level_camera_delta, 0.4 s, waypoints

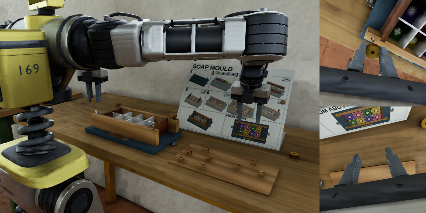R 300 272 772, 12 97 20, 85 0 -53, 48. L -263 253 950, 0 100 0, 94 0 -33, 26. Base. Camera 1233, 0 29 96, 100 0 0

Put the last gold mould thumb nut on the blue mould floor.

R621523440511483494500 L500500500500500500490 B500500500
